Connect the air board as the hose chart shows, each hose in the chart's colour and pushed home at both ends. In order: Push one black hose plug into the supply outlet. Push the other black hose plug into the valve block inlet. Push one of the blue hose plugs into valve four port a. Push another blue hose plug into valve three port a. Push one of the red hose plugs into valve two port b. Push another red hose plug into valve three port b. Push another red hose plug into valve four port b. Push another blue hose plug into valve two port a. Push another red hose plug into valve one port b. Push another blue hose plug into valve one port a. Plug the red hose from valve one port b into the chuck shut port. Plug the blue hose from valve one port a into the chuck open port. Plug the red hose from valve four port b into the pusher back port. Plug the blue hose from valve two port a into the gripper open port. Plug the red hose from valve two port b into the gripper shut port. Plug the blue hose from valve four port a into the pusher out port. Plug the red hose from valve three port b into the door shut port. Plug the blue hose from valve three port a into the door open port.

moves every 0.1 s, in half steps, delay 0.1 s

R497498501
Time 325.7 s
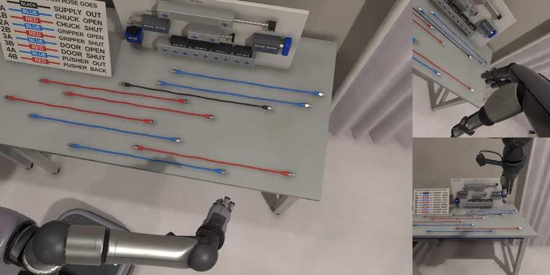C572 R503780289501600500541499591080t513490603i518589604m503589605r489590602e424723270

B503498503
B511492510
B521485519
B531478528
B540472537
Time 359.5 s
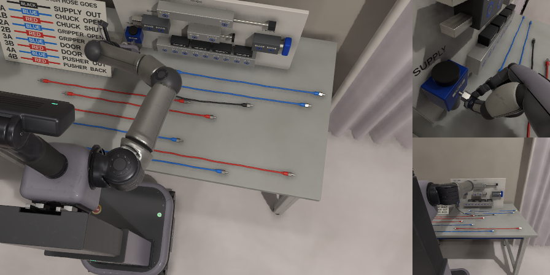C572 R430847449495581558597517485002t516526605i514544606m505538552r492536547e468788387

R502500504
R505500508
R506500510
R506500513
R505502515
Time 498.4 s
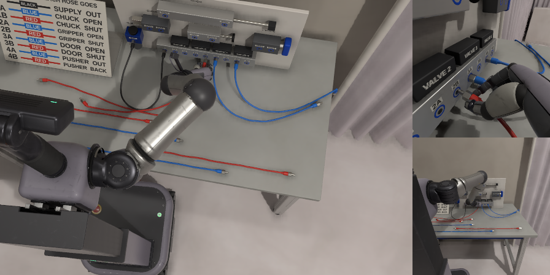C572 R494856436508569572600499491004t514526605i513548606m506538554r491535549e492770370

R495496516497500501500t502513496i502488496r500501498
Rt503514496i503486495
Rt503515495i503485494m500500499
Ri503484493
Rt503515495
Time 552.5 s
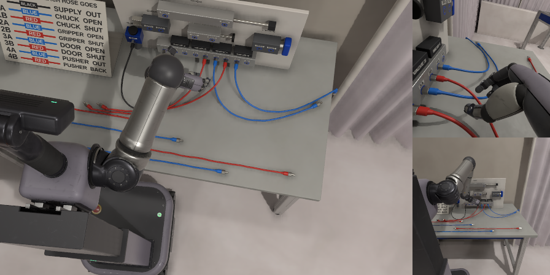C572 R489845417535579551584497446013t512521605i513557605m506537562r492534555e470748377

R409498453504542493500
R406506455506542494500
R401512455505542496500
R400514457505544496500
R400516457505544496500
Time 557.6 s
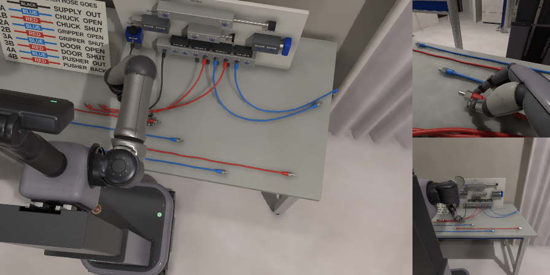C572 R451867386573568490484502401002t512530605i513551606m506537554r492534549e453778391

R604472483499488502500m500500501r500501501e554450483
R604474483499488502500i501492498m500500502
R604478483499488502500t501508498i501493498
R606484486499486502500
R607490489497484501500
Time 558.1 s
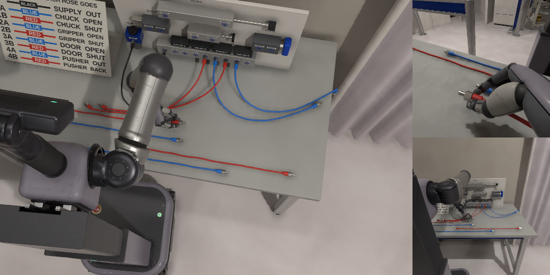C572 R474862383572569496494501400002t512529605i513551606m506537556r492535550e465768387

R606492494497484501500t501509498i501492498
R604494494497484501500
R604494497499484502500t501508498
R595494496499486502500i502491497
R576492497500488500500t501509497i502490497
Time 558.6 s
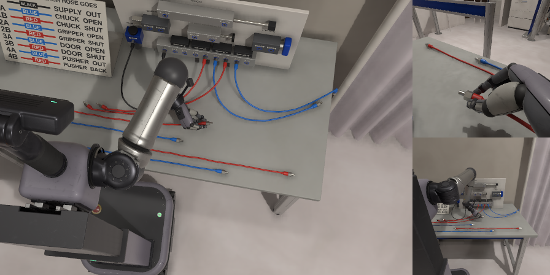C572 R498861382571570504505500400002t512529605i513551606m506537556r492535550e475764381

R549492496498492499500t501510497i502489497m500500499r500500499
R522494499t501508498i501493498
Rt501507498m499500500r499500500
R500498500m500500501r500500501
hold
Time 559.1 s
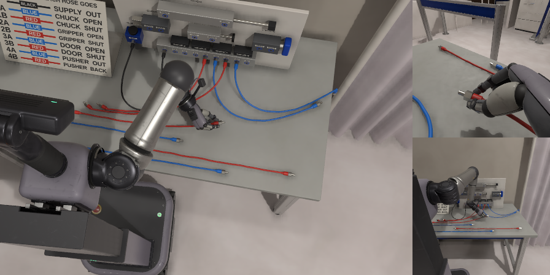C572 R504860382571570506509499400002t512529605i514551606m505537556r491535550e478763380

hold
hold
R499510497501502503500
R501522498500506507500
R501536498500510512500
R501544498501512514500
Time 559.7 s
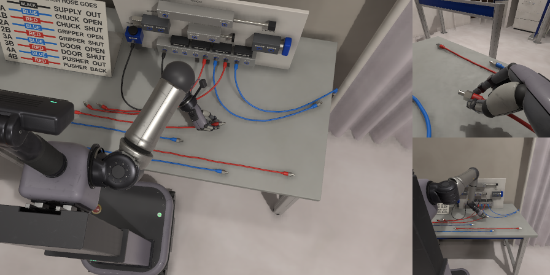C572 R504863382569572504506499400002t512529605i514551606m506537556r492535550e479766380

R501542498499510513500
R501532498501508510500
R501518498
R499508497501502503500
hold
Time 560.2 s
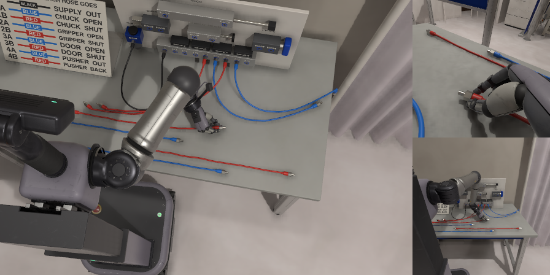C572 R505870382564577500501500400002t512529605i514551606m506537556r492535550e481771379

hold
hold
Rt501506498i500495498m500500501r500500501
Rt501497501i499506501
Rt501482502i499520501m500500502r500499502
Rt499468500i499526500m499501503r500499503
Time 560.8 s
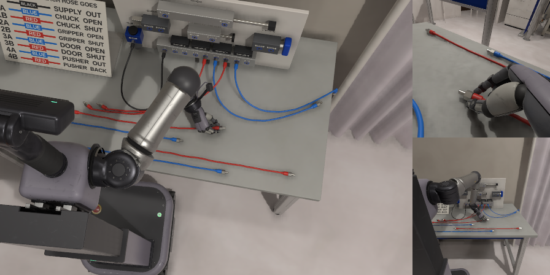C572 R505870382564577500500500400010t513525606i513558607m506537557r492535551e481771379

Rt500469498i499529497r500499504
Rt500476496i500521496m500499504
Ri501512497r500500502
hold
hold
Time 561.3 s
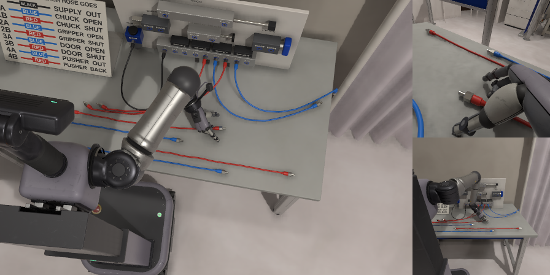C572 R505870382564577500500500400059t512491603i513589604m505536562r492534555e481771379

hold
Rt500499500
Rt500501501i500498501
Rt500509500i499489498
Rt501514495i500484491
Rt500512494i500486488
Ri501490489
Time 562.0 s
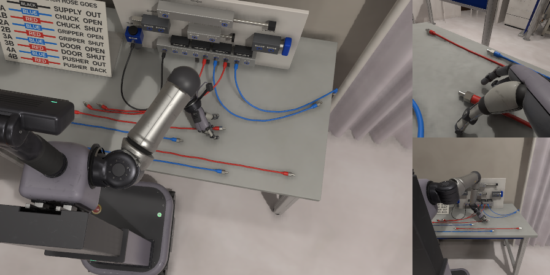C572 R505870382564577500500500400036t513505603i513572597m506536562r492534555e481771379

Ri501490495
Ri501490498
Rt499495490i500495500
Rt499500488i500496500
Rt500509491
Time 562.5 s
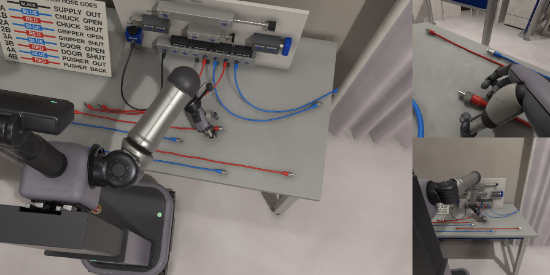C572 R505870382564577500500500400030t513506596i514561592m506536562r492534555e481771379

Rt501510494
Rt501509497i500499500
Rt500501499i500498499
Rt500499500i501496499m500500498r500500499
Rt500502500i500501500m499500500r500500501
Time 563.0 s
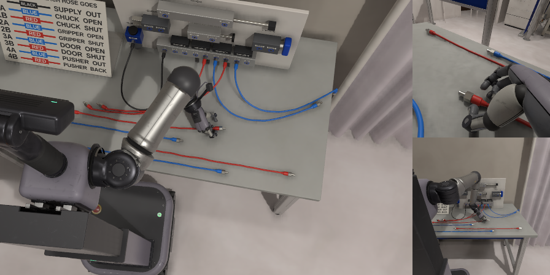C572 R505870382564577500500500400019t513515591i514558591m506536562r492534555e481771379

Ri500501501m500500501r500500501
Rt501504500m500500501
Rt500501499i500498499r500500499
Rt501501500i500500499
Rt500501500i500501500
hold
Rr500500501
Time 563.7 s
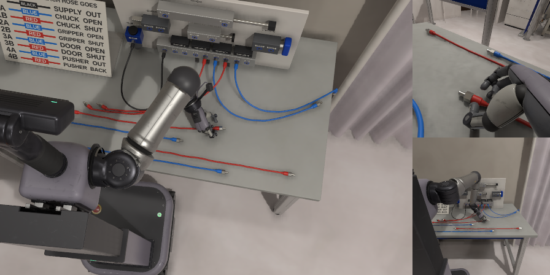C572 R505870382564577500500500400015t514520590i514559592m505536562r492534555e481771379

Rt500501500i500499500
R504504498500502500500
R512514496
R515520495
R509520496500502500500
R503514499
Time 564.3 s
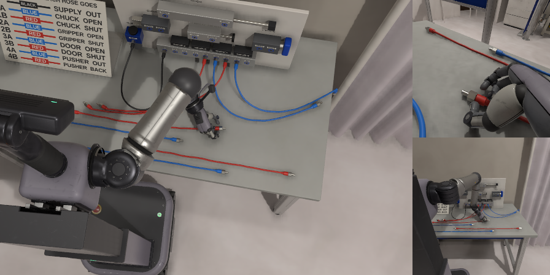C572 R507874381564577499499499400014t514520590i514558591m505536562r492534556e482774379

R498512499
hold
hold
R500506500
Rm500500502
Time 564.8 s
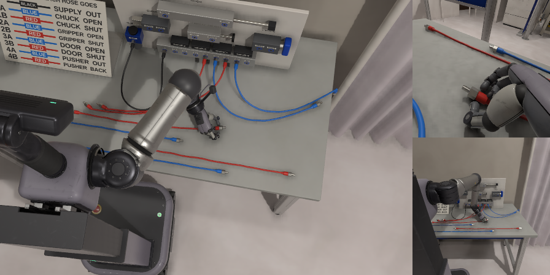C572 R507874381563578499499499400014t514521590i514558591m505536561r492533555e482775379

hold
R500506500i500499500
Rt500505500i500495500
Rm500500501
Ri501495500
Ri501495500
Rt500502500i500495500
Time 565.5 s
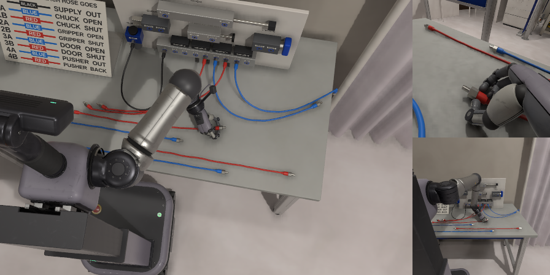C572 R507874381563578499499499400007t514525591i515553592m505536561r492533555e482775379

Rt500497500i500495500
Ri500495500
Rt500501499i500498499
Rt501505498i501497497m500500499r500501499
Rt501508498i501495497m500500497r500500498
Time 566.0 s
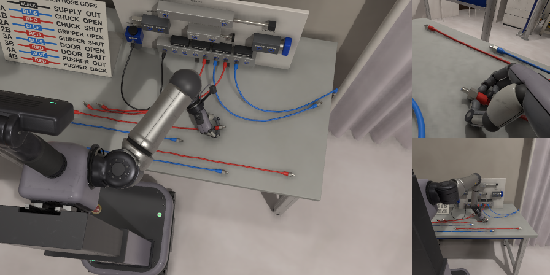C572 R507874381563578499499499400005t514524590i515548592m505536561r492533555e482775379

Rr500500498
Rt501506498m500500497r500500498
Rt501506498m500500497r500500498
Rt501507498i501495498r500500498
Rm500500497r500500498
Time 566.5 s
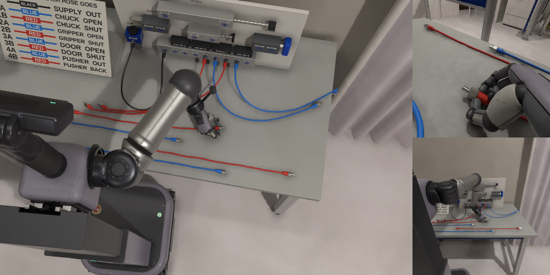C572 R507874381563578499499499400003t514526590i515547591m506536556r491534553e482775379

hold
R503496502
R505484503t501507497i501494497m500501498r500500498
R508466502501494498500
R508452502500484500500t501505498i501495498r500500498
